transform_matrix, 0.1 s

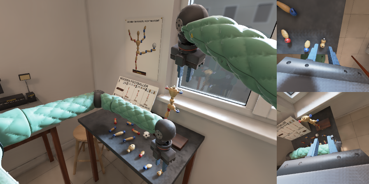R 726 -177 475, 39 16 -91, -8 -97 -21, 29. L 628 -178 58, 1 0 -100, -18 -98 0, 33. Camera 216 -413 630, 66 64 -39, 70 -72 2
right matrix: 0.918 -0.084 0.389 0.726 -0.157 -0.975 0.159 -0.177 0.365 -0.207 -0.908 0.475; gripper: 0.029
left matrix: 0.983 -0.182 0.013 0.628 -0.182 -0.983 -0.004 -0.178 0.013 0.002 -1.000 0.058; gripper: 0.033

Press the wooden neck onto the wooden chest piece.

right matrix: 0.918 -0.084 0.388 0.726 -0.157 -0.975 0.159 -0.176 0.365 -0.207 -0.908 0.475
left matrix: 0.983 -0.182 0.013 0.629 -0.182 -0.983 -0.004 -0.177 0.013 0.002 -1.000 0.055
